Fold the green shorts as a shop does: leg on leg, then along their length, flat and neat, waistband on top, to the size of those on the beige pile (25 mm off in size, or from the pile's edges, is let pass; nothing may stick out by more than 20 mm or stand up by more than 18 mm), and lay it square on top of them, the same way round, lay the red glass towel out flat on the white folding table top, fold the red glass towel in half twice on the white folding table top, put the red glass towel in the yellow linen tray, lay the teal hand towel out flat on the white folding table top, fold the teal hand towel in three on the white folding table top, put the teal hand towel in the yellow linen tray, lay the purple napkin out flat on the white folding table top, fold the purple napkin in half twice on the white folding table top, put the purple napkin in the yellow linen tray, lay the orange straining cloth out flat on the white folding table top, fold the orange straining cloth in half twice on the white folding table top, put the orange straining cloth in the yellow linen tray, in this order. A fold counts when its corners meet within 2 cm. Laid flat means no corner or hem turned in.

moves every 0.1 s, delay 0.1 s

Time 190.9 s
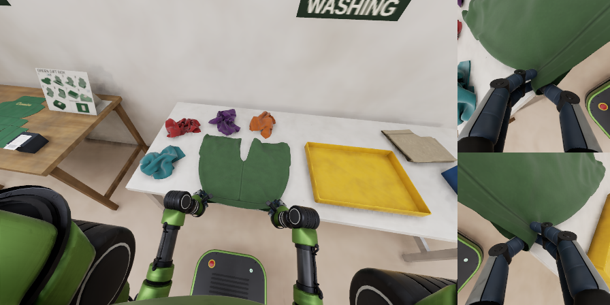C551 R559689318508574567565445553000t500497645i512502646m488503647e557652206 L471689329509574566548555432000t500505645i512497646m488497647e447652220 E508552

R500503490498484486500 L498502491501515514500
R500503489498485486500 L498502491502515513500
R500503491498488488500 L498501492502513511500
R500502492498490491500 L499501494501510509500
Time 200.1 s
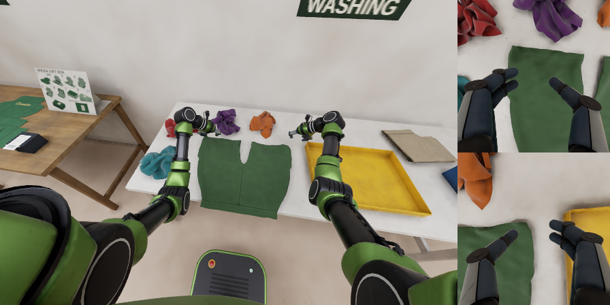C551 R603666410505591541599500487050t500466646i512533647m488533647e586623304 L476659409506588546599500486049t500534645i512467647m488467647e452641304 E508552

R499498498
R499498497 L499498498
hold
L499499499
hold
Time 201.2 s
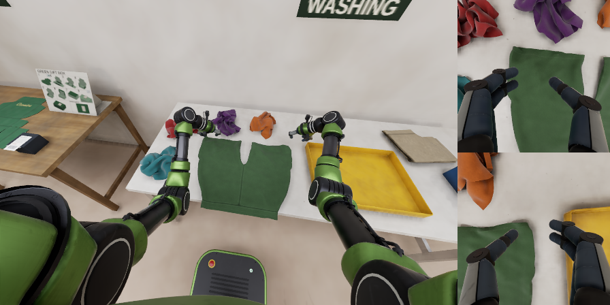C551 R602666411505591541599501487050t500466646i512533647m488533647e584624306 L475658410506588547599501486049t500534645i512467647m488467647e450641306 E508552

B532534500
B528530500
B519520500
hold
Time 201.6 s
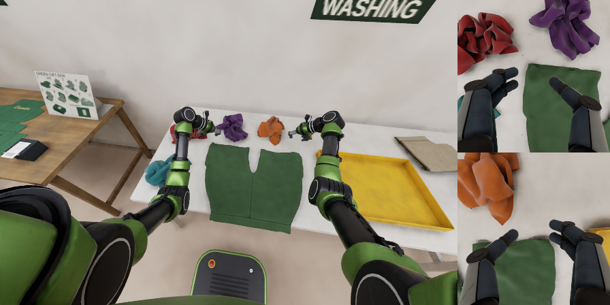C553 R599668411506591540599500486050t500466646i512533647m488533647e582625304 L472662411507589546599500485049t500534645i512467647m488467647e449642306 E508552

hold
hold
hold
hold
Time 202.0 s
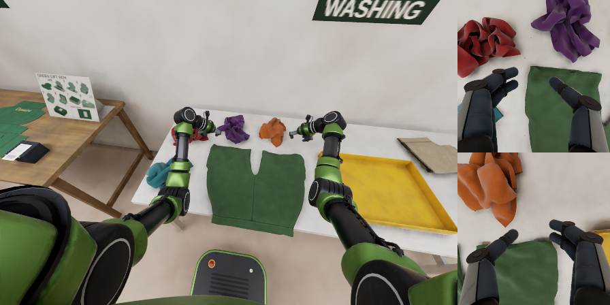C552 R600665406506591541599500486050t500466646i512533647m488533647e582624301 L474658406507588547599501485049t500534645i512467647m488467647e448641303 E508552

hold
hold
hold
hold
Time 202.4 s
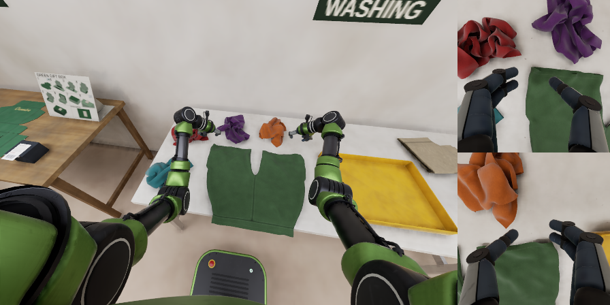C552 R599666410506591540599500486050t500466646i512533647m488533647e582623304 L473659410507588546599500485049t500534645i512467647m488467647e449640305 E508552

hold
hold
hold
R502501494499500500500
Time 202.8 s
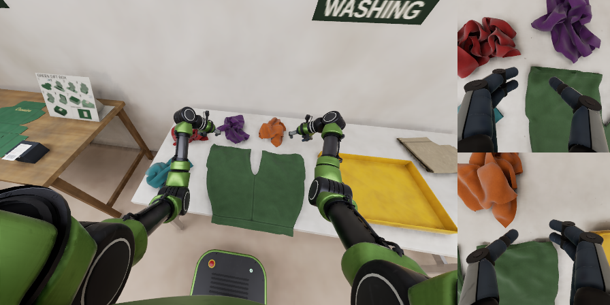C552 R599666407506591541599500486050t500466646i512533647m488533647e582623302 L473658408507588546599500485049t500534645i512467647m488467647e448640304 E508552

R506503487
R510507478497500500500
R513511473496500501500
R513517471495500501500
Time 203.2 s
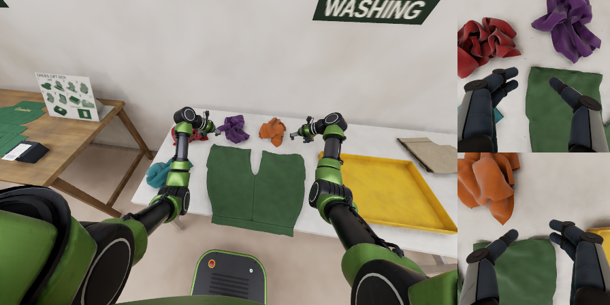C552 R601667404506592539599500486050t500466646i512533647m488533647e582625299 L473658407507588546599500485049t500534645i512467647m488467647e448640303 E508552

R513520472495500501500
R511525474494500500500
R509527477495500500500
R507531481496500500500
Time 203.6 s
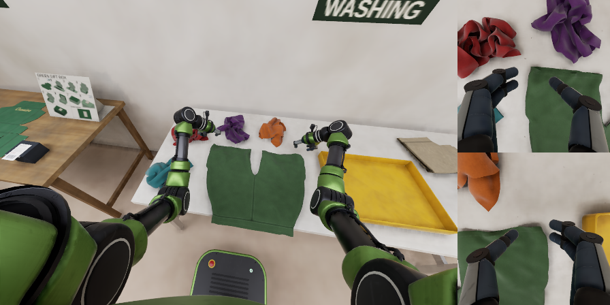C552 R606674394505594534599500486050t500466646i512533647m488533647e584629295 L473658407507588546599500485049t500534645i512467647m488467647e448640303 E508552

R504532485
R502529490
R500522494
R500512497
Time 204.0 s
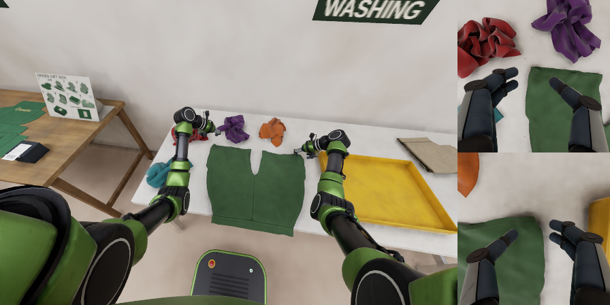C552 R608685389505595530599500486050t500466646i512533647m488533647e584632292 L473658407507588546599500485049t500534645i512467647m488467647e448640304 E508552

hold
hold
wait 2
R500500499
R500501499
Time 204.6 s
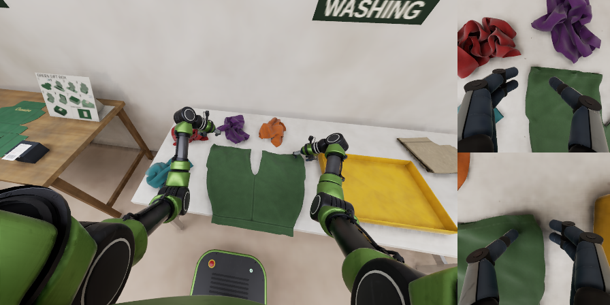C552 R608688388505595530599500486050t500466646i512533647m488533647e584632291 L473658407507588546599500485049t500534645i512467647m488467647e448640304 E508552

R500503499
R499504499
R499504499
R499505499
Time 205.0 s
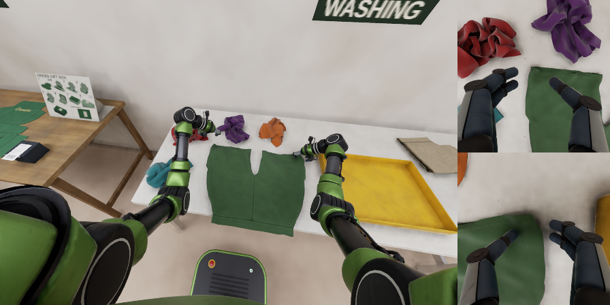C552 R608690388505595530599500486050t500466646i512533647m488533647e584632291 L473658407507588546599500485049t500534645i512467647m488467647e448640304 E508552

R499505499
R500505499
R500505499
R499499499
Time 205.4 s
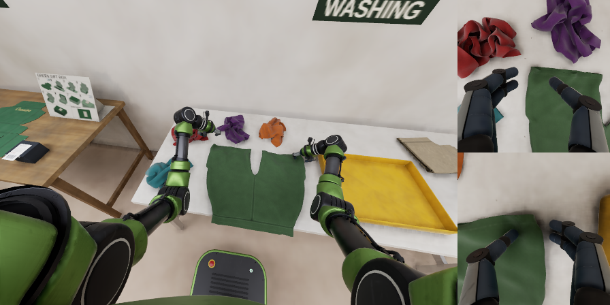C552 R608691388505595530599500486050t500466646i512533647m488533646e584632291 L473658407507588546599500485049t500534645i512467647m488467647e448640304 E508552

hold
Rm500501501
hold
hold
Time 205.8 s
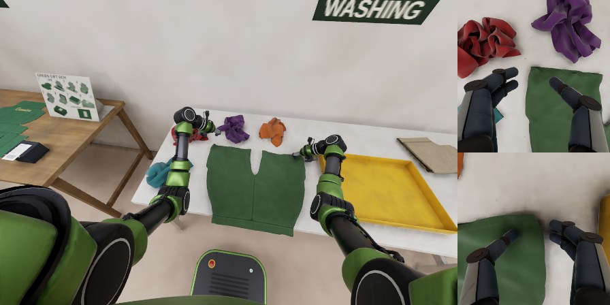C552 R608691388505595530599499486050t500466646i512533647m488533646e584632291 L473659408507588546599500485049t500534645i512467647m488467647e448640304 E508552

hold
Rt500504500i500496500m500496500
Rt500505500i500495500m500495500
Rt500505500i500495500
Rt500505500i500495500m500495500
